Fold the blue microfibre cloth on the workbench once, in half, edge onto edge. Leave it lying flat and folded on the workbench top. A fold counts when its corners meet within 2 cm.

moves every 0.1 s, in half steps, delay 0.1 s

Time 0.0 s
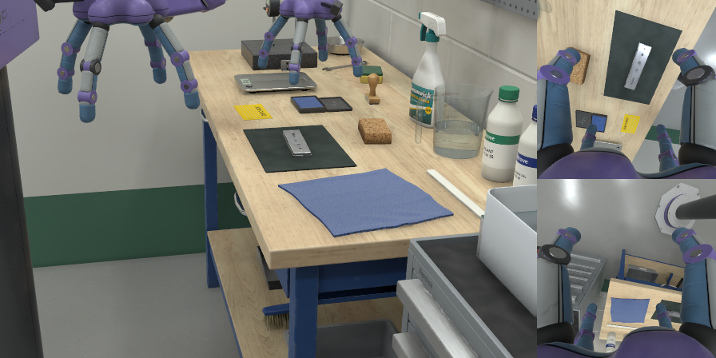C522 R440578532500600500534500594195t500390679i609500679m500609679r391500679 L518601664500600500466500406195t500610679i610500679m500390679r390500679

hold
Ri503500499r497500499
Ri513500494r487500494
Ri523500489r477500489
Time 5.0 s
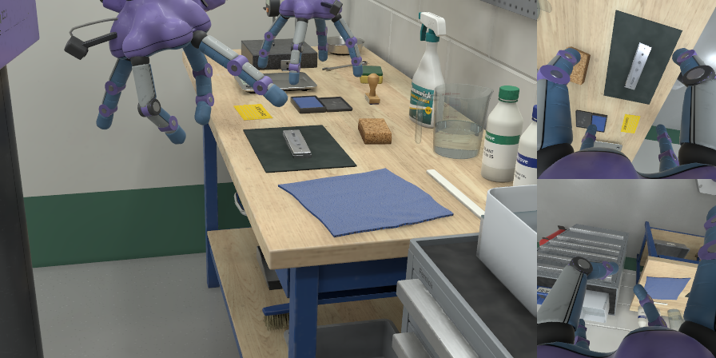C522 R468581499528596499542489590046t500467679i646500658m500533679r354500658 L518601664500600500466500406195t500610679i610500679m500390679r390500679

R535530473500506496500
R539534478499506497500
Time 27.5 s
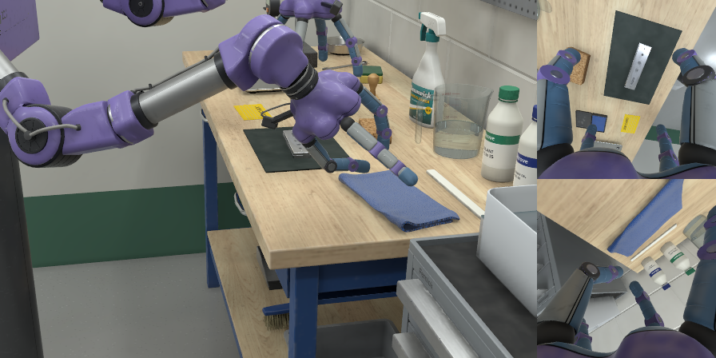C522 R537610549565572524567430526024t500478679i646500657m500522679r356500660 L518601664500600500466500406195t500610679i610500679m500390679r390500679

hold
R500500500
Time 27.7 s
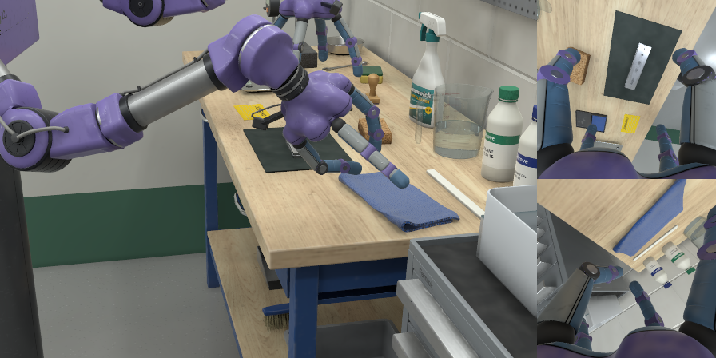C522 R534610547565572525567430526024t500478679i646500657m500522679r356500660 L518601664500600500466500406195t500610679i610500679m500390679r390500679

hold
hold
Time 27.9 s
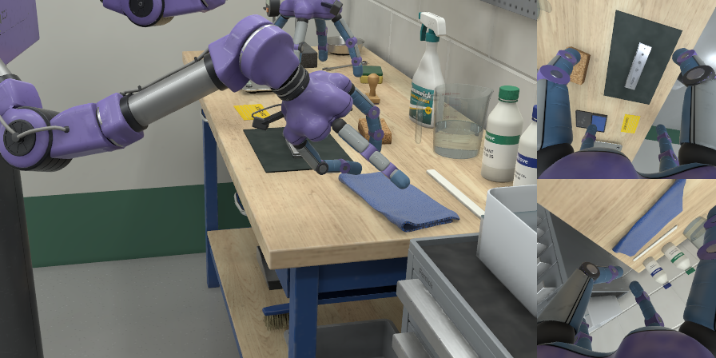C522 R534610547565572525567431526024t500478679i646500657m500522679r357500660 L518601664500600500466500406195t500610679i610500679m500390679r390500679

hold
hold
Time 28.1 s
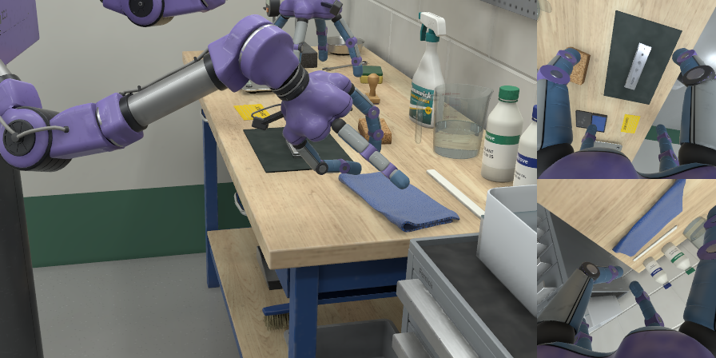C522 R534610547565572525567431526024t500478679i646500657m500522679r357500660 L518601664500600500466500406195t500610679i610500679m500390679r390500679

hold
hold
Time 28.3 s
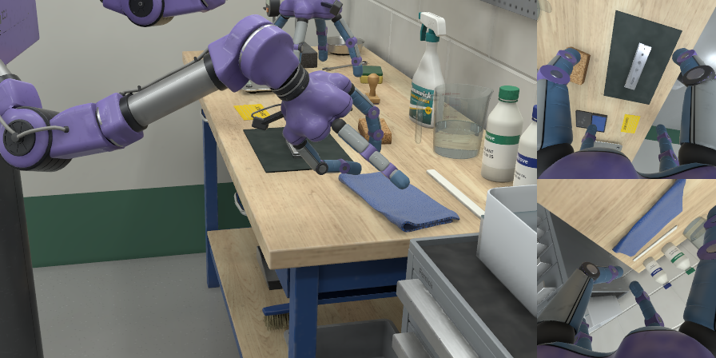C522 R534610547565572525567431526024t500478679i646500657m500522679r357500660 L518601664500600500466500406195t500610679i610500679m500390679r390500679

hold
hold
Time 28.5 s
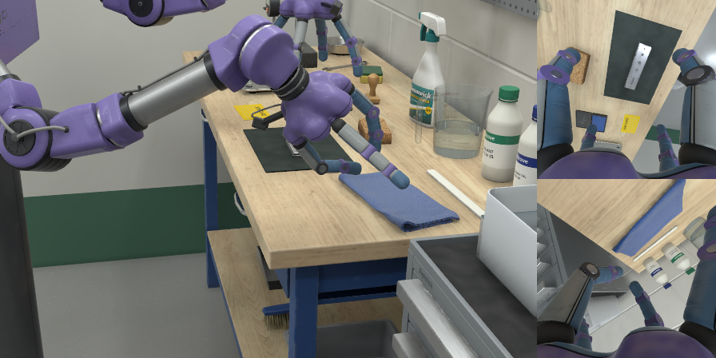C522 R534610547565572525567431526024t500478679i646500657m500522679r357500660 L518601664500600500466500406195t500610679i610500679m500390679r390500679

hold
hold
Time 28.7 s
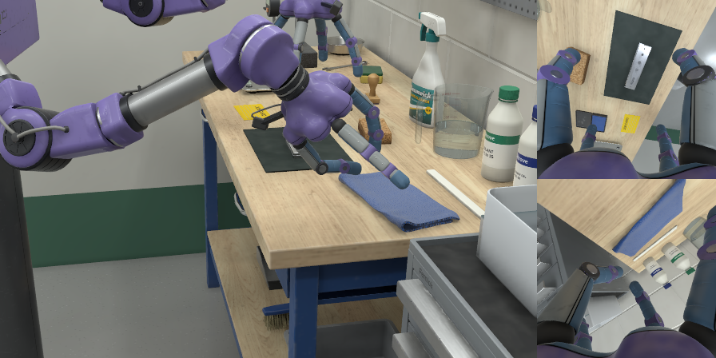C522 R534610547565572525567431526024t500478679i646500657m500522679r357500660 L518601664500600500466500406195t500610679i610500679m500390679r390500679

done
